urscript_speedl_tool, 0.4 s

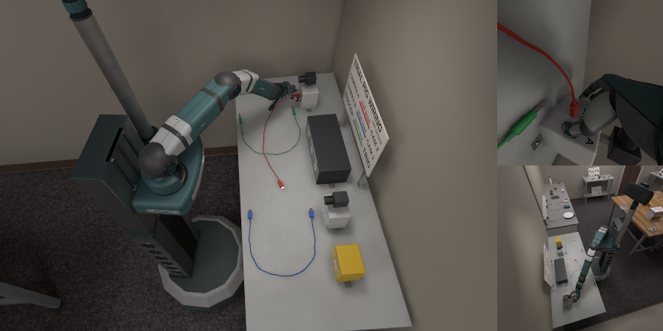R 174 1107 1126, 77 63 9, -16 6 98, 38, tips 20 11 123, 15 84 124, 7 44 68. Base. Camera 2024, -5 84 54, 100 6 0

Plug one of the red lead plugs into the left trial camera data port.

speedl(in_tool([0.040, -0.057, -0.143, -0.05, 0.39, 0.54]), a=5)
rq_move(154)
set_thumb([0.002, 0.024, 0.004])
set_index([-0.001, -0.004, 0.002])
set_middle([-0.002, -0.002, 0.010])
set_base([0.000, 0.000, 0.000])
